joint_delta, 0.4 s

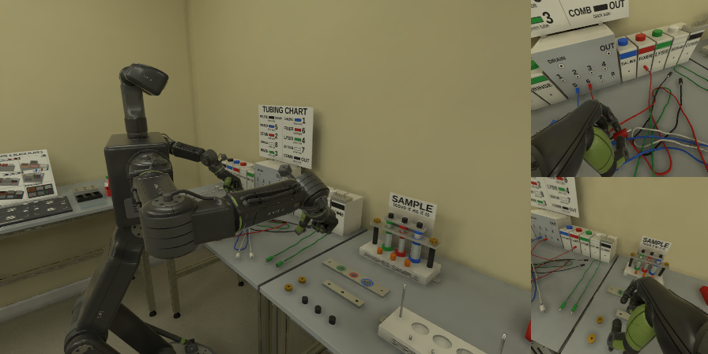R joints 88 91 -86 101 119 -56 -4, 424 -379 1070, -11 43 -90, 97 26 0, 17, tips 17 25 106, 17 69 108, 7 44 74, -10 41 66, -21 39 60. L joints 58 80 -73 128 56 -51 83, 410 248 963, -4 -46 -88, -95 -26 18, 2, tips 18 -34 106, 18 -57 108, 6 -45 63, -10 -43 56, -22 -42 51. Torso joints 473. Base. Camera 26 -1007 1445, 38 88 -28, 92 -40 -1

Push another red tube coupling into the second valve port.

R500500500500500501500501t500500501i500501499m500500500r500500499l500500500 L514470510482443376738498t501493497i502508496m500500500r500500500l500500500 B500500500
